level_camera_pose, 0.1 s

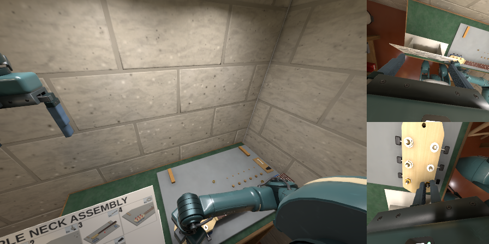R 12 582 153, -2 100 0, 69 1 -72, 12. L -315 161 198, 0 100 0, 93 0 37, 110. Base. Head -22 32. Camera 650, 0 53 85, 100 0 0
R503645288498600500569501428012 L421540300500600500593500537110 B500500500 E500500

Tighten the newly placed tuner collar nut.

R503645288498600500551501414026 L421540299
